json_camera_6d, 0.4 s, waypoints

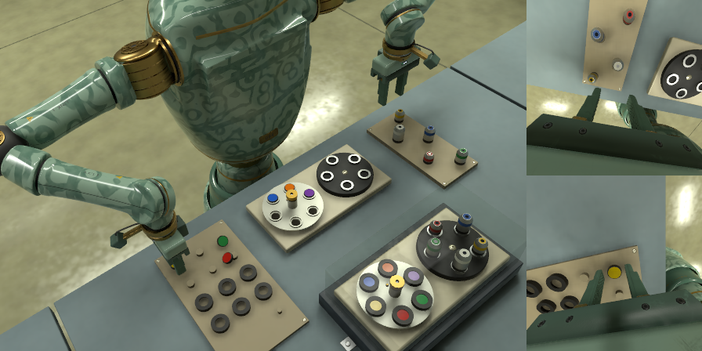R -189 184 1048, 8 67 74, -58 -57 58, 38. L 312 -197 1193, 8 66 74, -81 48 -34, 47. Camera 1764, -8 -67 -74
{"right": {"position": [-0.189, 0.184, 1.048], "rotation": [-0.807, 0.480, -0.344, -0.584, -0.567, 0.581], "gripper": 0.038}, "left": {"position": [0.312, -0.197, 1.193], "rotation": [0.584, 0.574, -0.574, -0.808, 0.481, -0.341], "gripper": 0.047}}

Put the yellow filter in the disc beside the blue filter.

{"right": {"position": [-0.190, 0.184, 1.047], "rotation": [-0.807, 0.482, -0.340, -0.584, -0.571, 0.577], "gripper": 0.032}, "left": {"position": [0.312, -0.196, 1.193], "rotation": [0.594, 0.565, -0.572, -0.800, 0.487, -0.350], "gripper": 0.047}}
